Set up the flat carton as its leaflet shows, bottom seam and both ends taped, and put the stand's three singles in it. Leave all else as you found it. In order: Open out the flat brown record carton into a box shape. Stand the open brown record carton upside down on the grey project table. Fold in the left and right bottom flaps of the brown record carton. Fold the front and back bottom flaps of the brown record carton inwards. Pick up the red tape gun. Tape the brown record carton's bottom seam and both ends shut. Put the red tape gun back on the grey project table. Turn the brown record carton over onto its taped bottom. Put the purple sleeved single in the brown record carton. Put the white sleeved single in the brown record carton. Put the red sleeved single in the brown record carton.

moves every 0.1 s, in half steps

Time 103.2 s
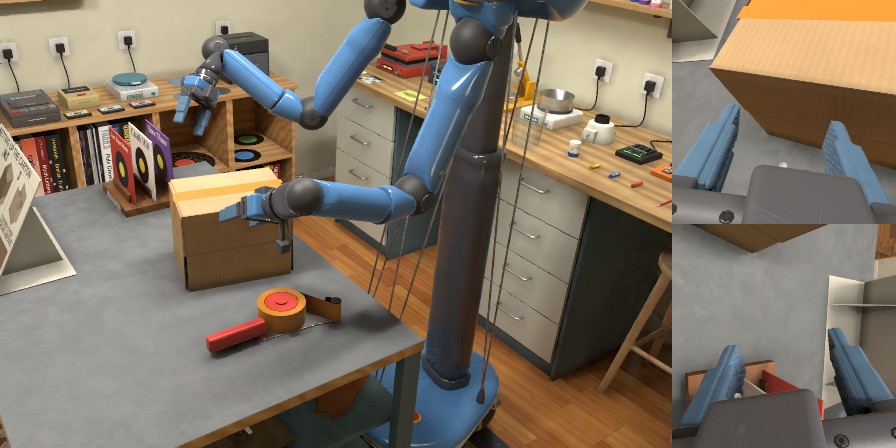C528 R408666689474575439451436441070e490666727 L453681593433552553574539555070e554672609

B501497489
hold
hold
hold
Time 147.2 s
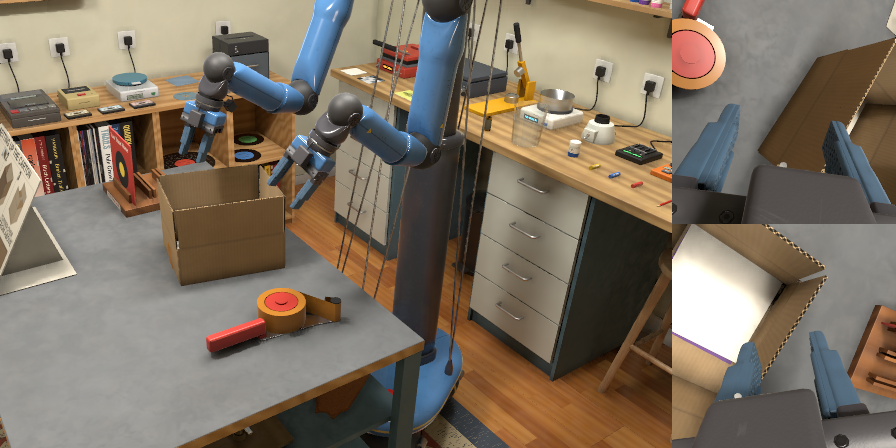C528 R416671652468594486413477544042e482651716 L480667594444582488431462562070e561661650

R436510558492552503500
R436508556492554503500
R435508554492554501500
R435510554492554501500
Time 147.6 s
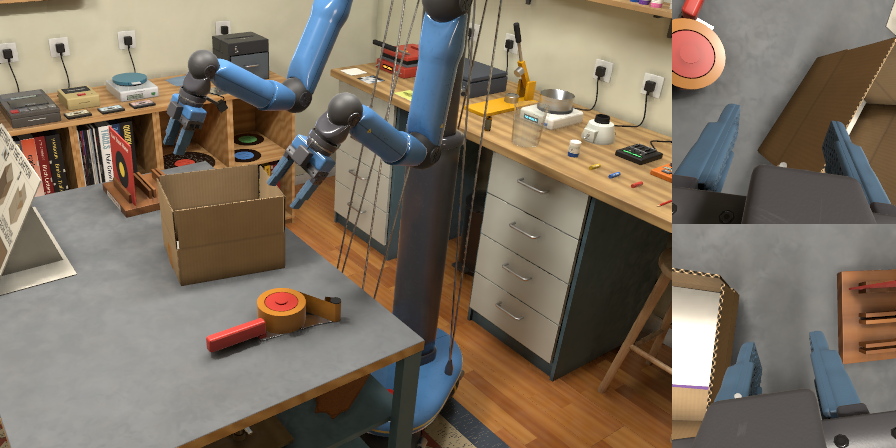C528 R402671665462592494439480576042e478651718 L480667594444582488431462562070e561661650

R438510556492552503500
R440508558492552503500
R440508560492554503500
R439508562492554503500
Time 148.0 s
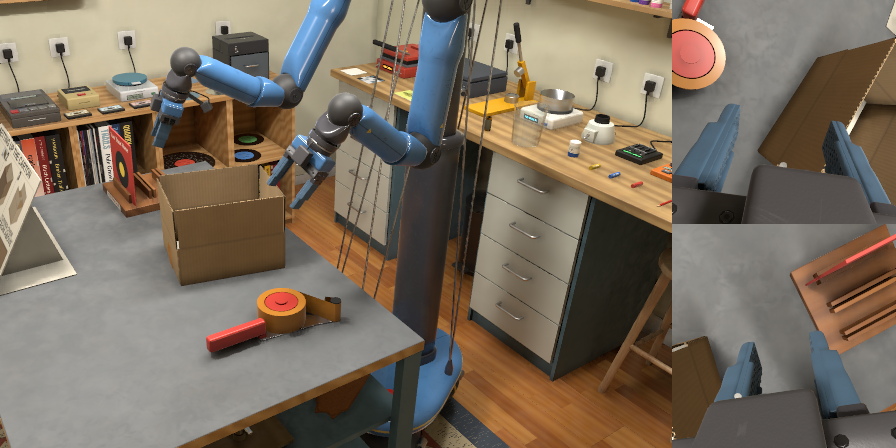C528 R388671678460592505475484595042e472648719 L480667594444582488431462562070e561661650

R439508562492554503500
R440510560492554503500
R442508557492552503500
R442508555492552503500
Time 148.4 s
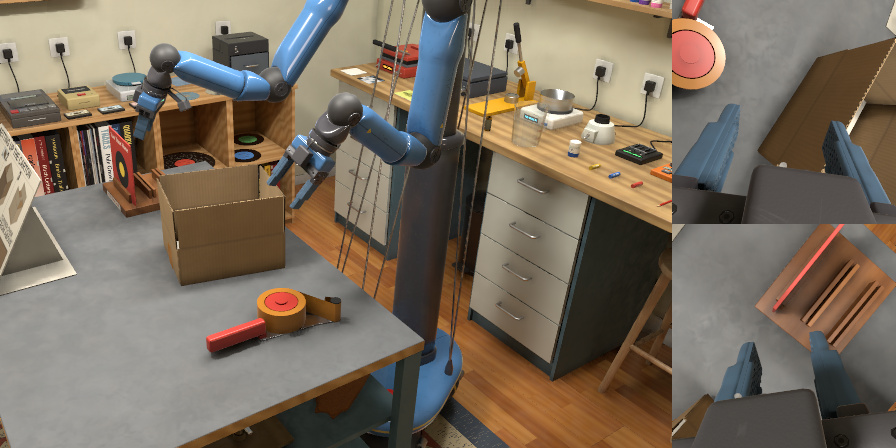C528 R375671691463592515515490598042e463644720 L480667594444582488431462562070e561661650

R442508557492554503500
R442508557492554501500
R442510557490552501500
R442512559490552503500
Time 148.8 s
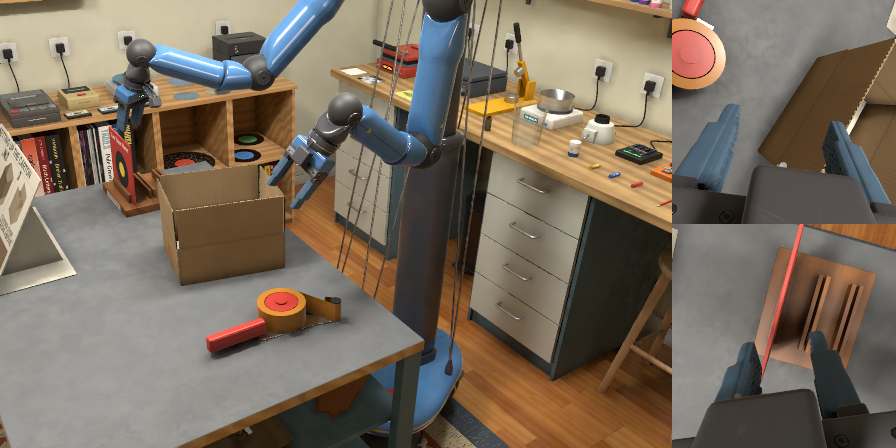C528 R362671703470592523554496584042e452637721 L480667594444582488431462562070e561661650

R444512559492554503500
R444508557492554503500
R449506550492548503500
R468506529496530503500
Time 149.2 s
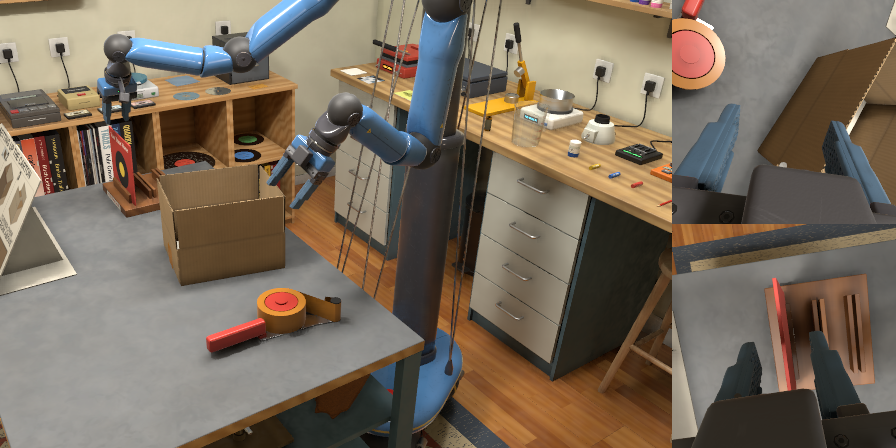C528 R350671715478593528581501559042e440625724 L480667594444582488431462562070e561661650

R489508510498510500500
hold
hold
hold
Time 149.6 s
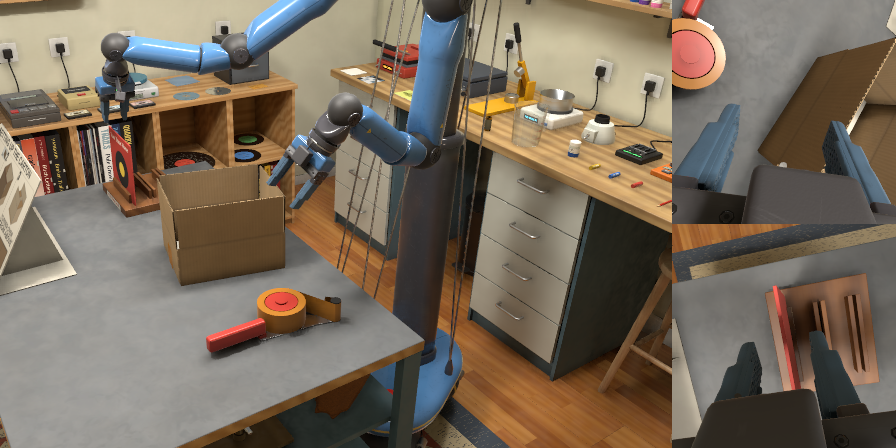C528 R350671715478594528582502557042e438623724 L480667594444582488431462562070e561661650

hold
R496534503
R493558507
R493562507
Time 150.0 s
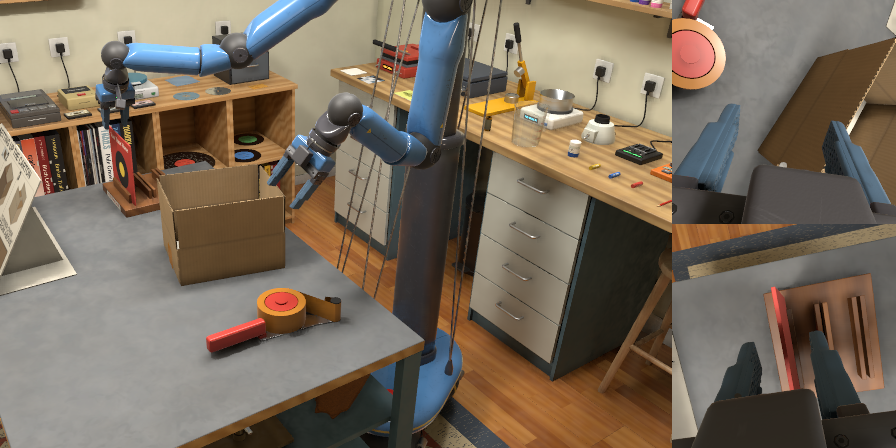C528 R349678716479594528582502557042e438623724 L480667594444582488431462562070e561661650

R493552505
R496544503
R500538500
R502526500
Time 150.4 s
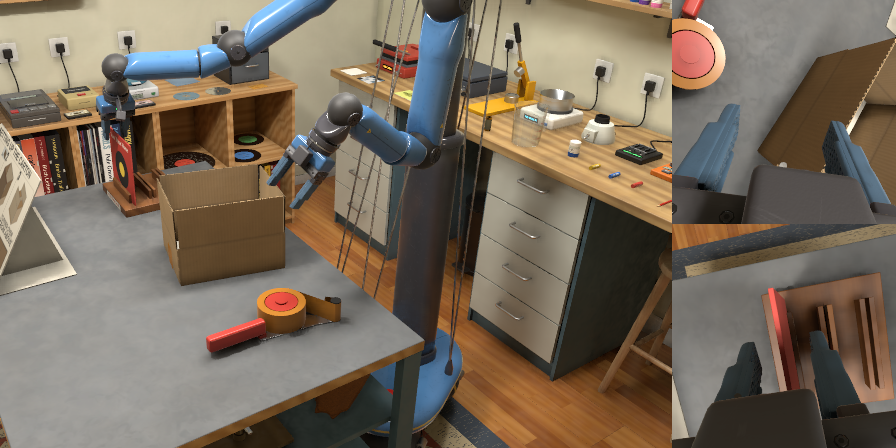C528 R348685717478593528582502557042e436621724 L480667594444582488431462562070e561661650

hold
hold
R500510500500498500460
R500510500500498500460
R500510500500500500460
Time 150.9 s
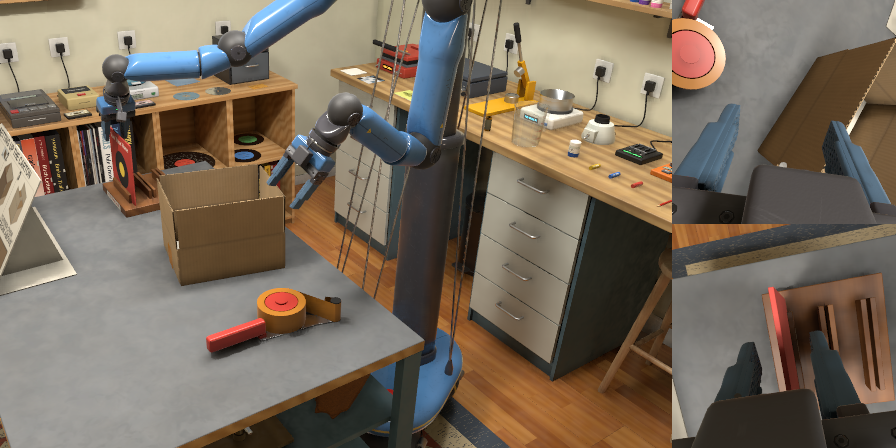C528 R348685717478593528581502558042e437621724 L480667594444582488431462562070e561661650

hold
hold
R502508500500500500470
hold
